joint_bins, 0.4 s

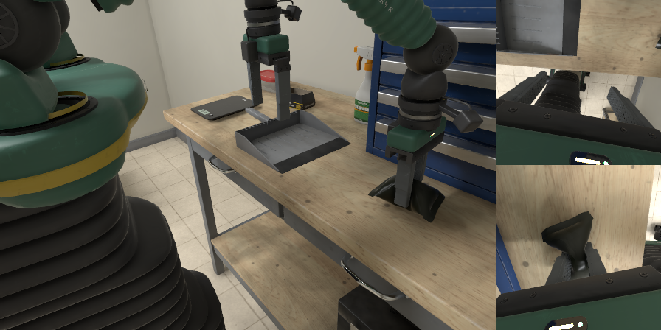R joints 2 68 -15 68 19 46 53, 598 -299 941, 0 0 -100, -96 -27 0, 25. L joints -28 36 6 98 -5 46 37, 448 -52 1084, 0 0 -100, 0 -100 0, 110. Torso joints 809. Base. Camera 145 -664 1318, 32 82 -48, 91 -41 -10

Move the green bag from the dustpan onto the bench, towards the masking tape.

128 133 129 125 129 126 128 52 128 128 128 128 128 128 128 255 128 128 128 128
